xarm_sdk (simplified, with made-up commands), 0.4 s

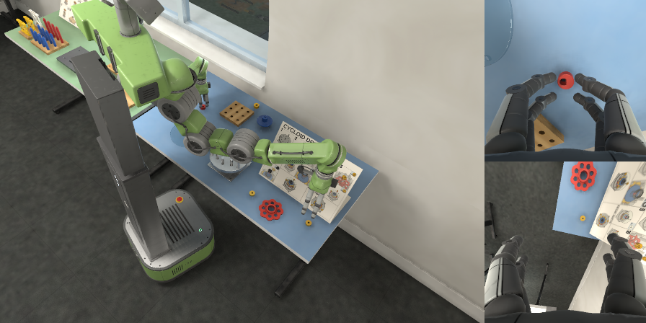R 371 -648 345, 0 0 -100, 87 49 0, 126, tips 18 -74 147, 18 74 147, -18 74 147, -18 -74 147. L 448 305 45, 0 0 -100, 33 94 0, 28, tips 18 22 147, 18 -22 147, -18 -22 147, -18 22 146. Base. Camera -302 -1072 1462, 38 50 -78, 82 -57 4
right.set_servo_cartesian([371.2, -648.0, 345.3, -179.9, 0.0, 119.4])
right.set_gripper_position(850)
right.move_thumb(18.4, -73.8, 146.7)
right.move_index(18.4, 73.7, 146.7)
right.move_middle(-18.4, 73.7, 146.7)
right.move_ring(-18.4, -73.7, 146.7)
left.set_servo_cartesian([447.9, 305.3, 45.0, -179.8, 0.1, 160.8])
left.set_gripper_position(185)
left.move_thumb(18.2, 21.6, 146.6)
left.move_index(18.4, -21.9, 146.9)
left.move_middle(-18.4, -21.9, 146.9)
left.move_ring(-18.4, 22.2, 146.4)
base.move(0.0, 0.0, 0.0)

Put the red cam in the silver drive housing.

right.set_servo_cartesian([371.0, -648.0, 345.3, -179.9, 0.0, 119.4])
left.set_servo_cartesian([448.4, 306.4, 34.9, -179.8, 0.1, 160.5])
left.set_gripper_position(187)
left.move_index(18.4, -22.5, 146.8)
left.move_middle(-18.4, -22.5, 146.9)
left.move_ring(-18.4, 22.3, 146.3)
base.move(-0.1, -0.2, 0.0)
